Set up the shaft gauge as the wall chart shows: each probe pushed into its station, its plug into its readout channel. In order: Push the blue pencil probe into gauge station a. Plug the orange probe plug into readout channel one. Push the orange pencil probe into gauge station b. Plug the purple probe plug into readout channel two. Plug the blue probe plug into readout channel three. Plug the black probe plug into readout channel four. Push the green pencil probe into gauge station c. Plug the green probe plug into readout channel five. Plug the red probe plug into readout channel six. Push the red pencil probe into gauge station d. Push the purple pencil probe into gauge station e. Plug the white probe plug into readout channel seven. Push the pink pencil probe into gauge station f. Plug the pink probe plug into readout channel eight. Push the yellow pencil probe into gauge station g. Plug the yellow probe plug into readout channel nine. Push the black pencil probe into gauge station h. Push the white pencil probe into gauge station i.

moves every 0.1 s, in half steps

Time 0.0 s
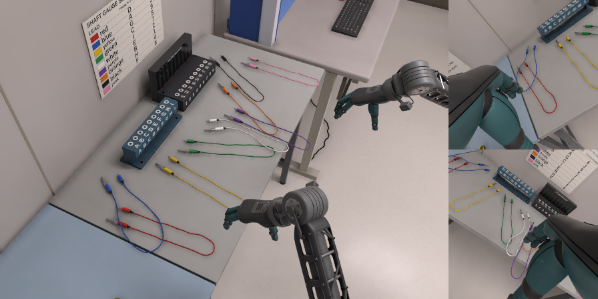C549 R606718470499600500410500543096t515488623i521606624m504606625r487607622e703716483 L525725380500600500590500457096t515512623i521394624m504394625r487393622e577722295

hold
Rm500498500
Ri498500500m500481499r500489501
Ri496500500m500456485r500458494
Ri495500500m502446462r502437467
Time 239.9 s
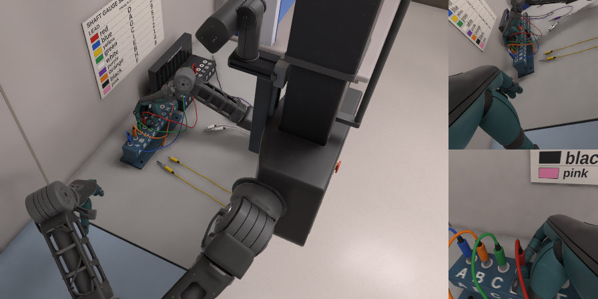C549 R436765505476581447410502543001t519534606i518557608m506545563r490544555e550763501 L420731393500600500491500400096t515512623i521394624m504394625r487393622e463724306

R505520498
R505518498
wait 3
R504516495
Rt500513493i503488493
Rt500505498i501495498
Rt500499500i500501500
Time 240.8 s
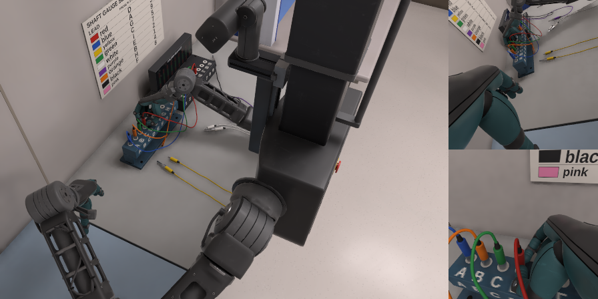C549 R436766505476581447410502543001t520534606i518557608m506545563r490544555e551763501 L420731393500600500491500400096t515512623i521394624m504394625r487393622e463724306

Rt500496501i500503500
Rt500494502i499505500
R501502498t499493501i499509500m500499505r500498504
Rt499497500i499509500m500499506r500499505
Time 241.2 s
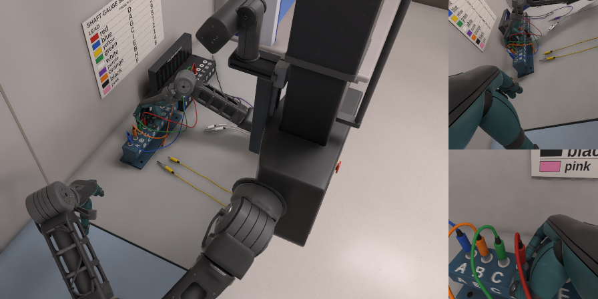C549 R436767504477581447410503543008t519530607i518561608m506545563r490544556e551763501 L421731393500600500491500400096t515512623i521394624m504394625r487393622e463724306

Rt498499499i499504500m500500506r500499505
R501498503m500500506r500499505
R507486514i500498500m500500505r500499505
R515470527r500499504
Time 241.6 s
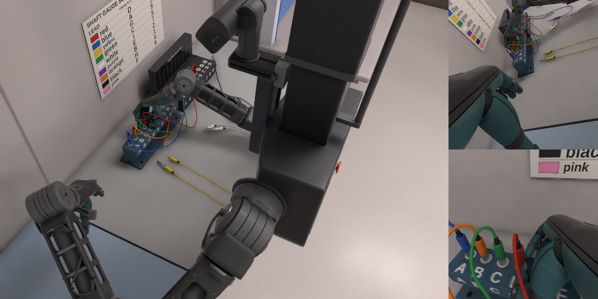C549 R437767505477581447410503543012t518528607i517567608m506544572r490541563e551763502 L421731393500600500491500400096t515512623i521394624m504394625r487393622e463724306

R523454533504498501500m500500502
R531444530508494501500r500499501
R538442513516488502500
R539444498526482506500
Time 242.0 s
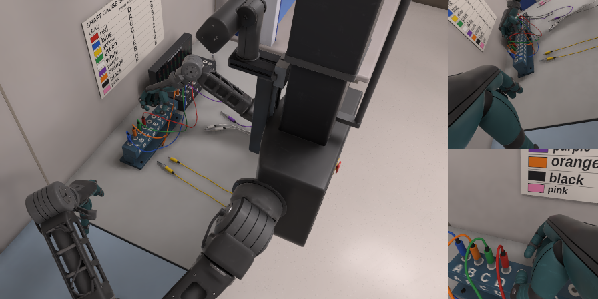C549 R443756511478584450408500540012t517528606i517566608m506544574r490540566e553760508 L421731393500600500491500400096t515512623i521394624m504394625r487393622e463724306

R543448494529480507500
R548456498530480506500
R552468510530480506500
R556484522530480506500
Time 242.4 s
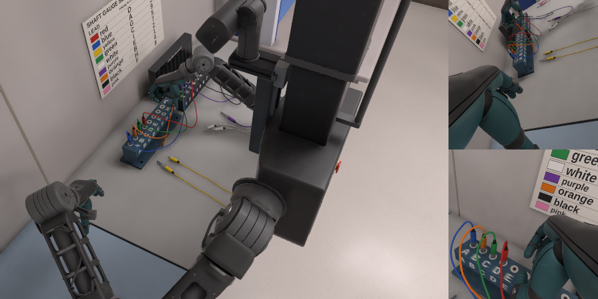C549 R454745512479593469404486523012t517528606i517566608m506544574r490540566e560757515 L421731393500600500491500400096t515512623i521394624m504394625r487393622e463724306

R556498531530480506500
R554508537530480506500
R552514538530480506500
R551516540530480506500e568492503
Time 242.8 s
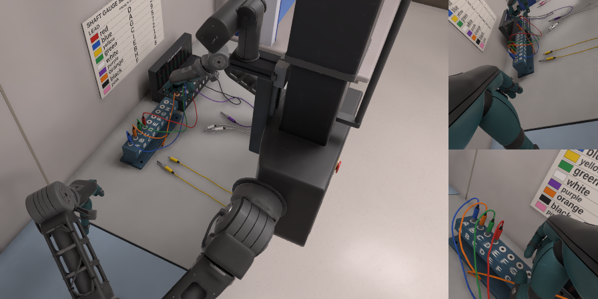C549 R465746519479597486402479506012t517528606i517566608m506544574r490540566e575755519 L421731393500600500491500400096t515512623i521394624m504394625r487393622e463724306

R551514540530480506500
R551516540530480506500
R551516540530480506500
R551516540530480506500
